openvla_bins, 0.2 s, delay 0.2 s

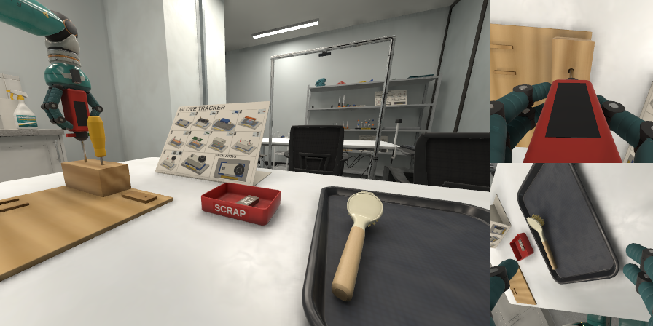R 408 -41 38, -37 65 67, 44 75 -49, 109, tips 0 -64 145, 12 63 146, -12 62 147. L -458 -108 492, 5 98 18, 41 -19 89, 35, tips 0 27 144, 12 -26 146, -12 -25 146. Base. Head 34 12. Camera 930, 0 -98 -20

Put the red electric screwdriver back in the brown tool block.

128 128 128 128 128 128 221 128 128 128 128 128 128 128 128 128 128 132 129 128 128 128 42 128 128 128 128 128 128 128 128 128 128 128 128 128 128
